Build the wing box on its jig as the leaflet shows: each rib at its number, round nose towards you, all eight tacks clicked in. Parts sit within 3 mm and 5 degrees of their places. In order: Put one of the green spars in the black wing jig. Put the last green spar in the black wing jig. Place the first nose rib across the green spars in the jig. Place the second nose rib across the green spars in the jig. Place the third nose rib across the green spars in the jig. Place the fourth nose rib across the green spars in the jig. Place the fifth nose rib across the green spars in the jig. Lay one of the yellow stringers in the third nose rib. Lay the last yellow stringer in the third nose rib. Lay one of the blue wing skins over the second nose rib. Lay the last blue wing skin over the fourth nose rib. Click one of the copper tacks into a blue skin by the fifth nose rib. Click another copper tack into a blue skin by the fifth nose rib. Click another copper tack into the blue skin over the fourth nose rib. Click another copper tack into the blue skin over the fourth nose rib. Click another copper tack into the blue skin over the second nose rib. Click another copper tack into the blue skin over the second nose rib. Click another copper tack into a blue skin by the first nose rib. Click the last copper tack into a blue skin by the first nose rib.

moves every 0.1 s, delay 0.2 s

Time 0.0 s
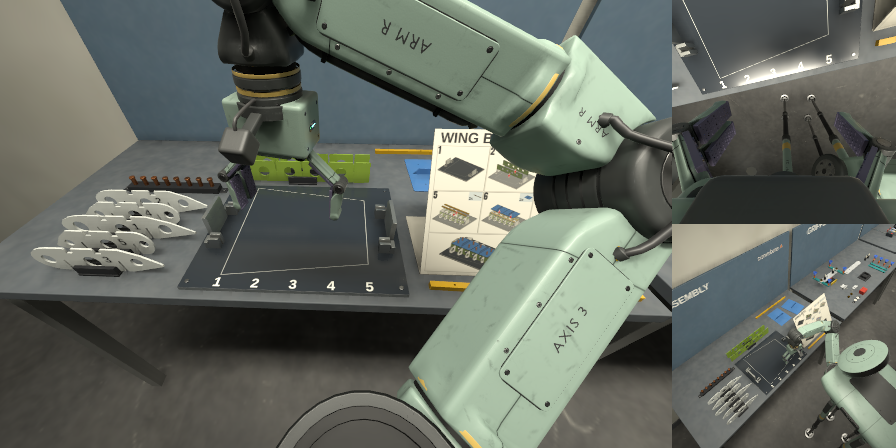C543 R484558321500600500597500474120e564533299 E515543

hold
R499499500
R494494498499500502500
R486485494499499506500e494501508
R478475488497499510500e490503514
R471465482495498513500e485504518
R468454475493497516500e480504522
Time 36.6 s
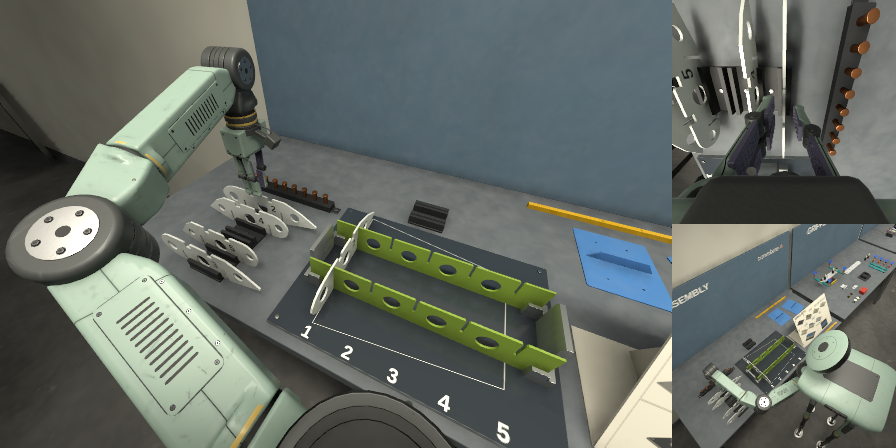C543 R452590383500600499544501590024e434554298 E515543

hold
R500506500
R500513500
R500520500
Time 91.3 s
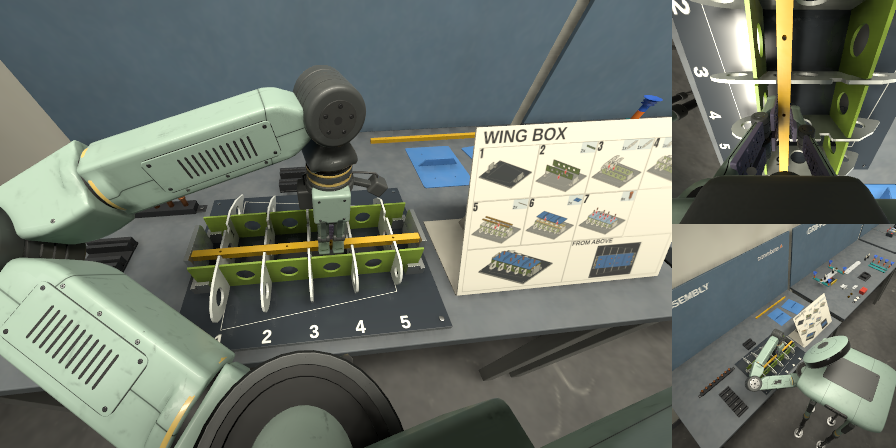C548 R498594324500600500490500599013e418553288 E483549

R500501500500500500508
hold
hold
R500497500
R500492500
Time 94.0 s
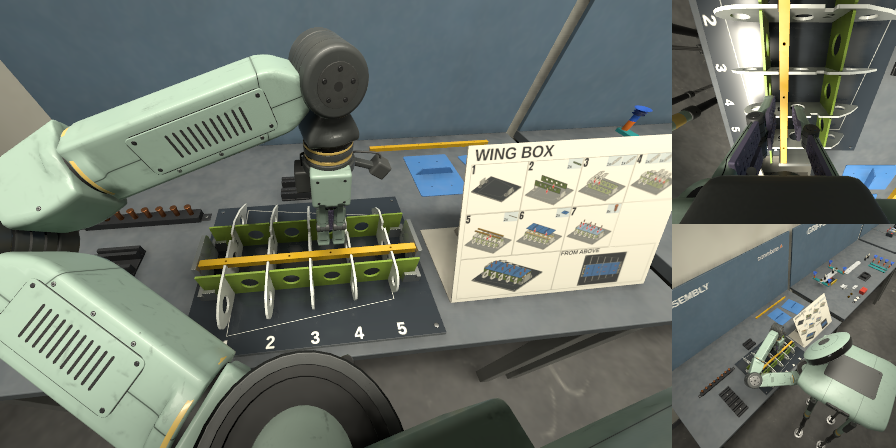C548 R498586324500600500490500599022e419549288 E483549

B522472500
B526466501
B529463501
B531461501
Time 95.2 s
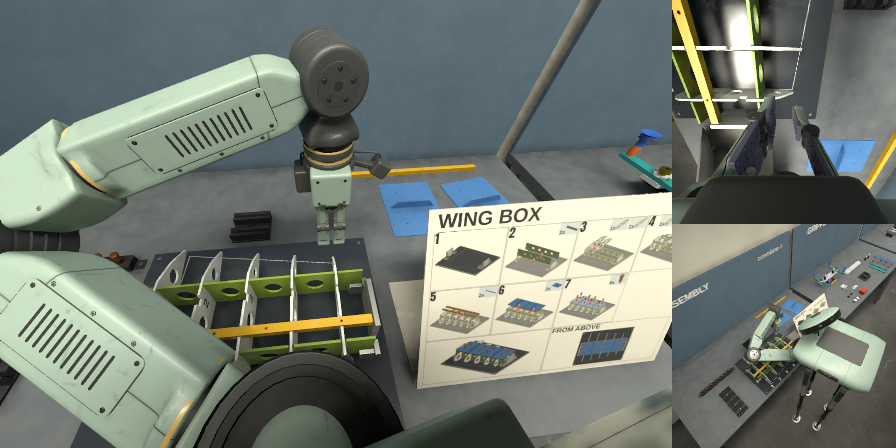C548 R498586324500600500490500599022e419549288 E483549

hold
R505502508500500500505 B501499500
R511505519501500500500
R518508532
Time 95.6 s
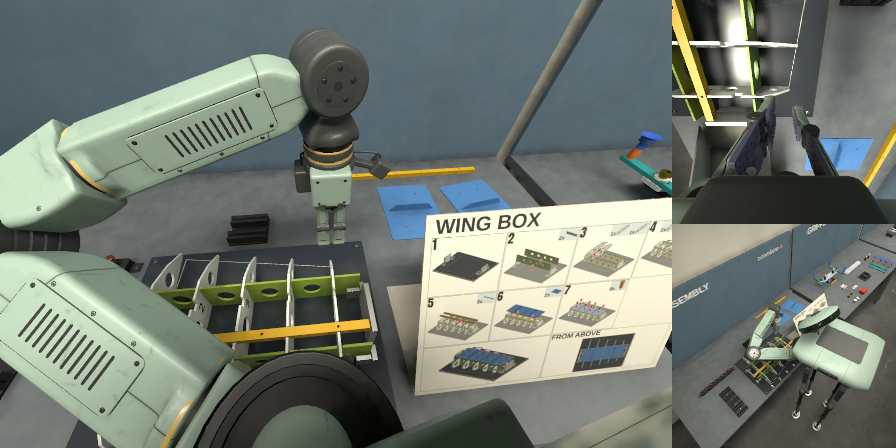C548 R498586324500600500490500599022e419549288 E483549

R522510540502500500500
R526511546503500500500
R528513550503500500500
R529513551503500500500
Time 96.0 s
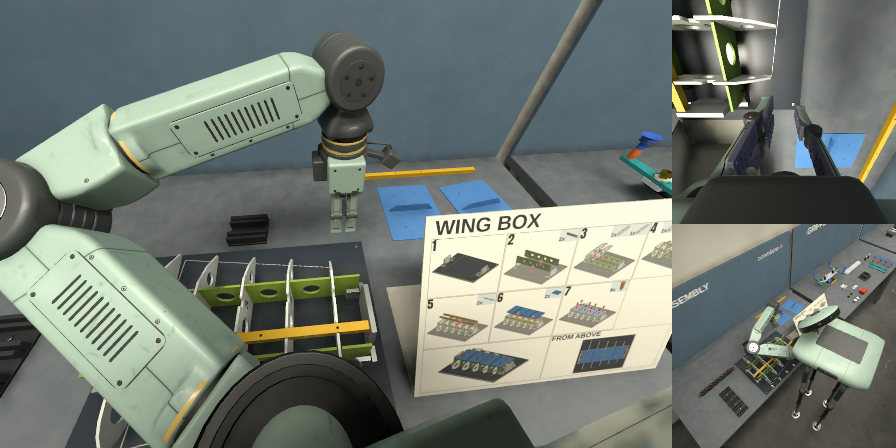C548 R505588336500600501490499599027e425548298 E483549

R528512550504500500500
R528512551504500500500
R528512551504500500500
R529513552
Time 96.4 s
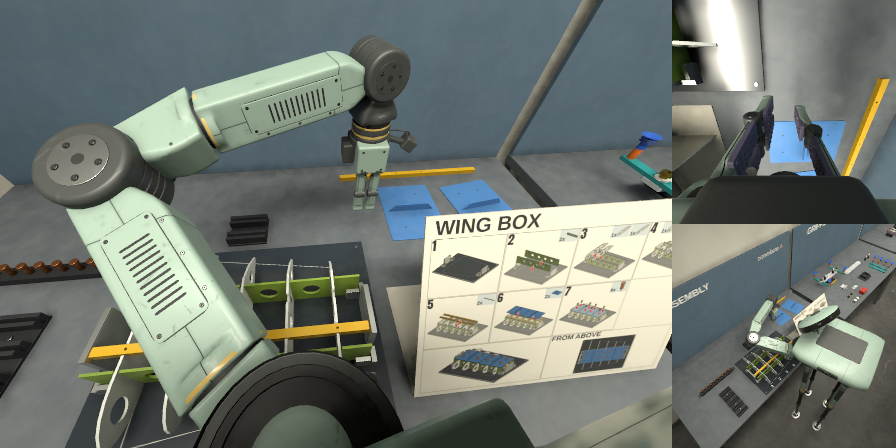C548 R516594356499600504490496599027e438548312 E483549

R529513551504500500500
R529513552
R528512550504500500500
R528512550504500500500
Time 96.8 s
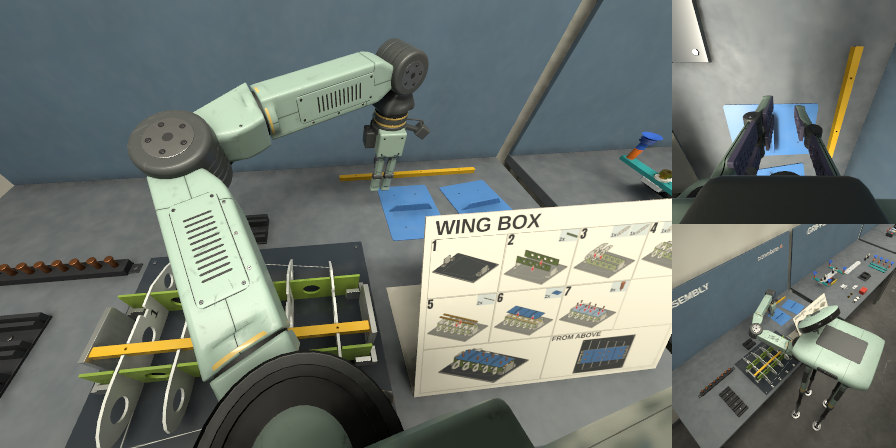C548 R528599377499600507490493599027e454550325 E483549

R527512549504500500500
R524512543
R519512534503500500500
R512511522
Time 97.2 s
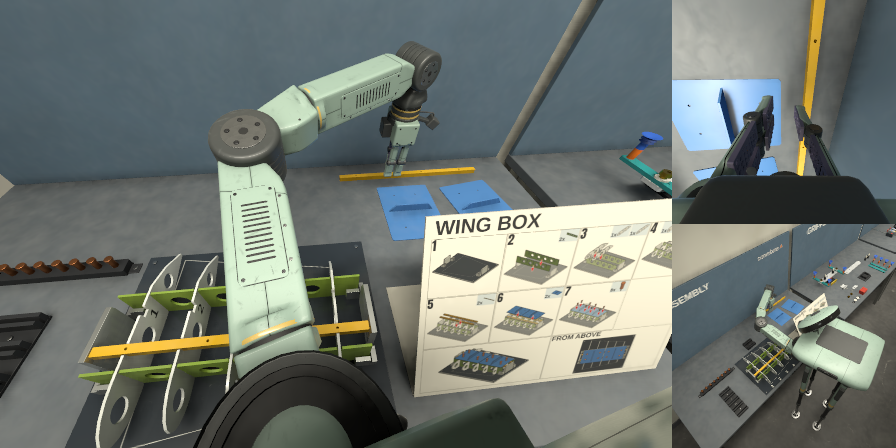C548 R539604398498599510490490599027e472554333 E483549

R507509513
R503505506502500499500
hold
hold
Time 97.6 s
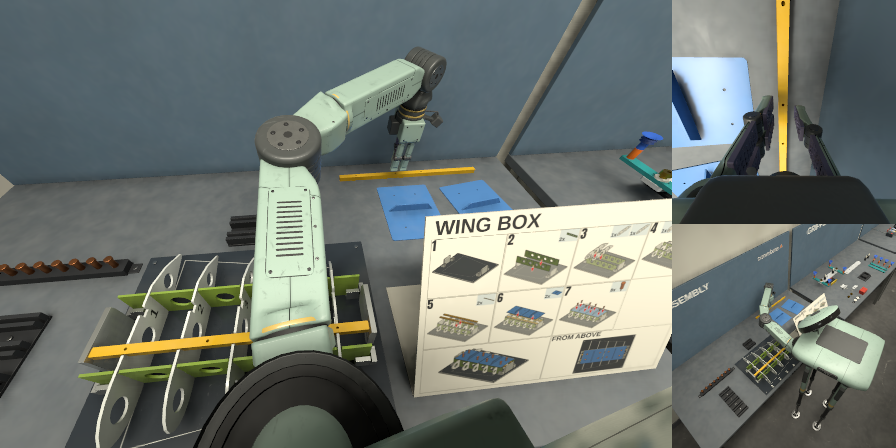C548 R545609408498599512490488599027e484558337 E483549

hold
R500506500
R500512500
R500517499
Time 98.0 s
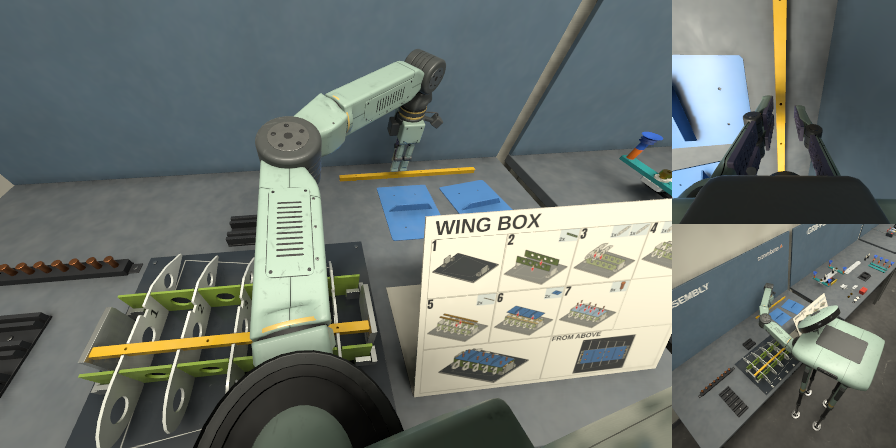C548 R546609409499599513490487599027e483558337 E483549

R500517499
R500514499
R501510500
R500505500
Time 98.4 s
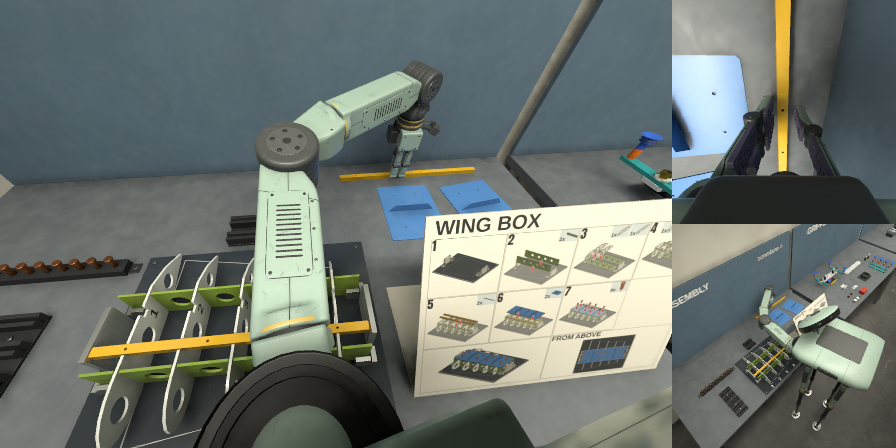C548 R545615408499599513490487599027e482561337 E483549

hold
hold
R500500500500500500473
hold
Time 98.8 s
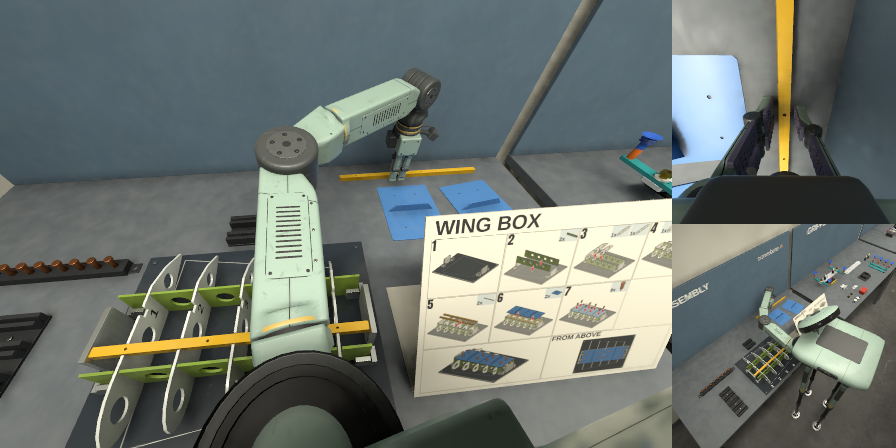C548 R546618408499599513490487599027e482562337 E483549

hold
hold
hold
hold
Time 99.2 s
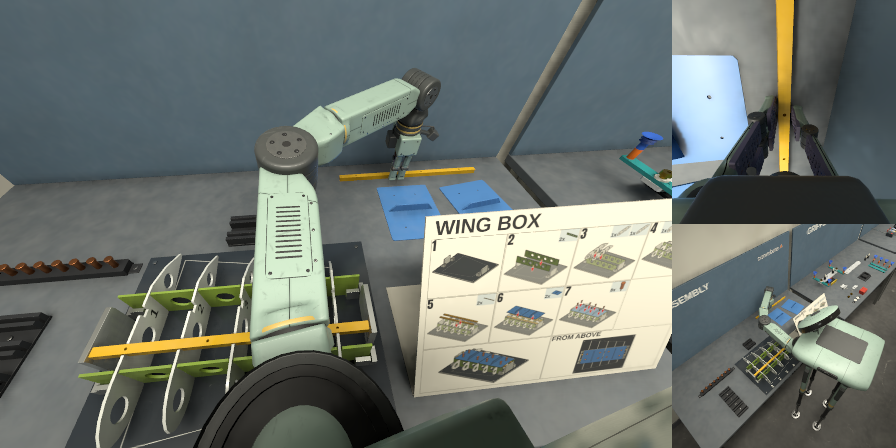C548 R546618408499599513490487599015e482562337 E483549

hold
hold
R500498500
R500491500
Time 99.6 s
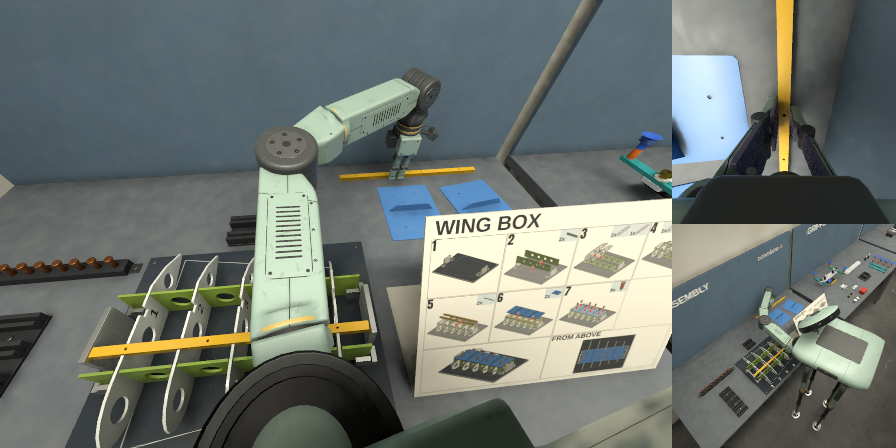C548 R546618408499599513490487599014e482562337 E483549

R500481500
R501470500
R501462500
R500458499
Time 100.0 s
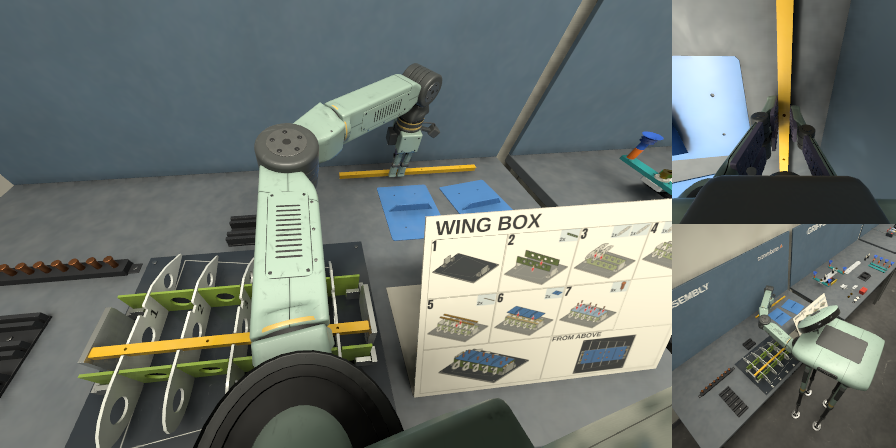C548 R545615408499599513490487599013e482560337 E483549

R496461495
R486469484499500500500
R475480472
R468491464
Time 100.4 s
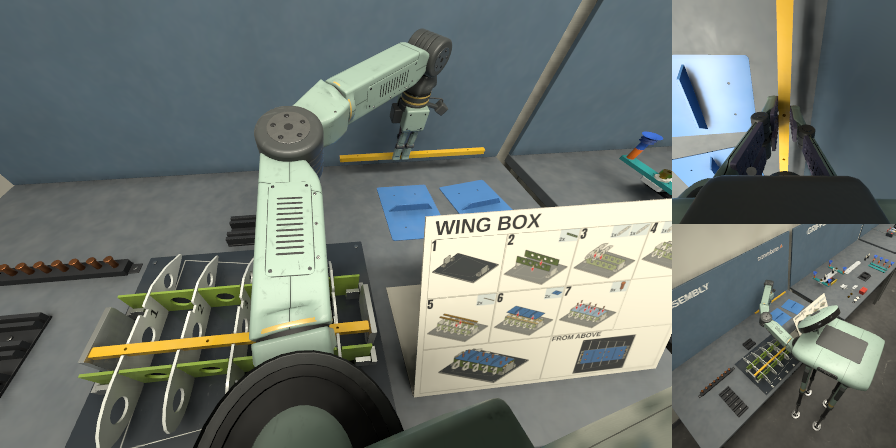C548 R545599408499599513490487599013e484553335 E483549

R465497460498500499500
R464500458497500499500
R463500457497500500500
R462500456497500500500e454501475
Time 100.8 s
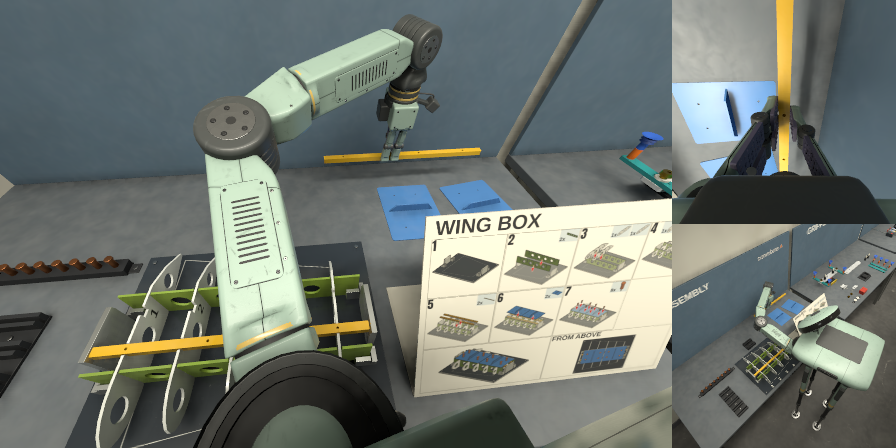C548 R533593394499599513490487599013e465548329 E483549

R462500457497499500500
R463500458497499500500
R464500457497500500500
R464500457
